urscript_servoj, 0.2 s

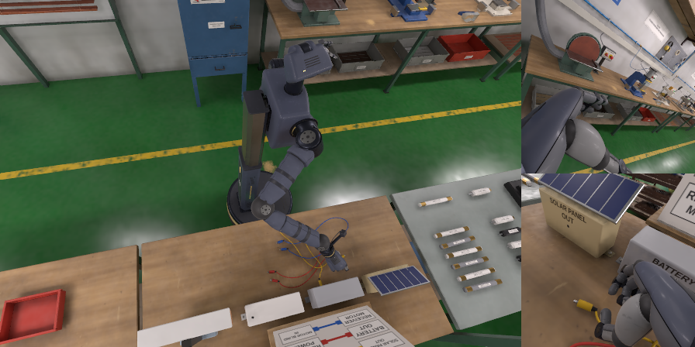R joints -67 33 48 103 45 -27 63, 184 -654 39, 40 13 -91, 30 -95 0, 12, tips 17 28 106, 17 66 108, 6 43 74, -10 40 66, -22 39 59. L joints -3 28 24 141 -2 -74 104, 477 448 362, 96 -6 -29, -8 -99 -8, 96, tips 15 12 123, 21 -106 124, 4 -106 125, -13 -107 122, -28 -104 102. Torso joints 810. Base. Camera -349 -774 1310, 19 45 -87, 97 -24 8
servoj([-1.1693, 0.5837, 0.8393, 1.7913, 0.7811, -0.4629, 1.0976]) # right
rq_move(224) # right
set_thumb([0.017, 0.028, 0.106]) # right
set_index([0.017, 0.066, 0.108]) # right
set_middle([0.006, 0.043, 0.074]) # right
set_ring([-0.010, 0.040, 0.066]) # right
set_little([-0.022, 0.039, 0.059]) # right
servoj([-0.0485, 0.4908, 0.4273, 2.4601, -0.0436, -1.2846, 1.8207]) # left
rq_move(0) # left
set_thumb([0.015, 0.012, 0.123]) # left
set_index([0.021, -0.106, 0.124]) # left
set_middle([0.004, -0.106, 0.125]) # left
set_ring([-0.013, -0.107, 0.122]) # left
set_little([-0.028, -0.104, 0.102]) # left
set_torso([0.810])
set_base([0.000, 0.000, 0.0000])

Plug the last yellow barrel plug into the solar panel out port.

servoj([-1.1144, 0.5673, 0.8314, 1.7862, 0.7660, -0.4953, 1.0709]) # right
set_index([0.018, 0.067, 0.108]) # right
set_middle([0.006, 0.044, 0.074]) # right
set_little([-0.021, 0.039, 0.059]) # right
servoj([-0.0525, 0.4877, 0.4266, 2.4582, -0.0467, -1.2783, 1.8216]) # left
set_torso([0.811])
